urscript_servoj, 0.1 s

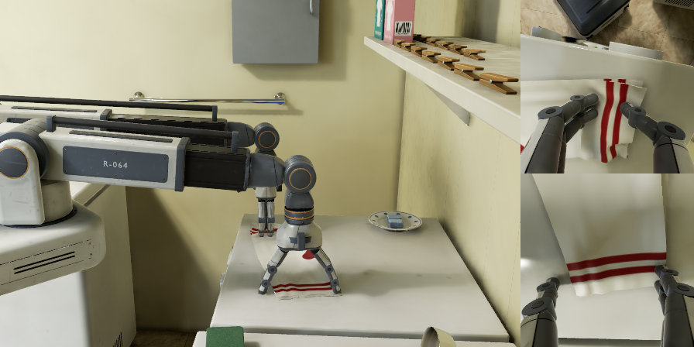R joints 40 84 99 0 -83 -2, 452 -504 16, 2 -1 -100, 79 -62 2, 126, tips 0 -77 145, 12 74 147, -12 76 146. L joints -35 86 261 1 -86 -94, 607 -219 18, -2 -1 -100, 62 79 -2, 30, tips 0 27 145, 12 -20 147, -12 -20 147. Torso joints 653. Camera -296 -1256 575, 62 73 -28, 76 -65 -1
servoj([0.6956, 1.4721, 0.099, 0.0043, -1.4513, -0.0289]) # right
rq_move(0) # right
set_thumb([0.000, -0.077, 0.145]) # right
set_index([0.012, 0.074, 0.147]) # right
set_middle([-0.012, 0.076, 0.146]) # right
servoj([-0.6030, 1.4979, 0.261, 0.0174, -1.5041, -1.6325]) # left
rq_move(194) # left
set_thumb([0.000, 0.027, 0.145]) # left
set_index([0.012, -0.020, 0.147]) # left
set_middle([-0.012, -0.020, 0.147]) # left
set_torso([0.653])

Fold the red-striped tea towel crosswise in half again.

servoj([0.6953, 1.4707, 0.099, 0.0044, -1.4499, -0.0286]) # right
set_thumb([0.000, -0.075, 0.145]) # right
set_middle([-0.012, 0.072, 0.147]) # right
servoj([-0.6025, 1.4962, 0.262, 0.0183, -1.5031, -1.6334]) # left
rq_move(193) # left
